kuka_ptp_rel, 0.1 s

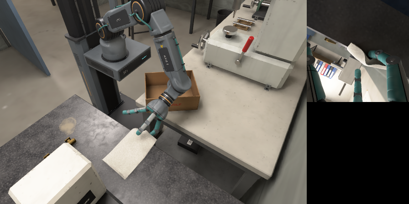R joints 13 55 96 -103 79 36, 536 -344 118, -14 -90 -41, 99 -16 0, 110, tips 0 -114 126, 33 19 147, -33 19 147. Torso joints 496. Camera 866 -655 771, -43 53 -73, 80 60 -3

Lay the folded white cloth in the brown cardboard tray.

GRIP(110.3)
SET_thumb({thumb_x 0.0, thumb_y 1.2, thumb_z -0.5})
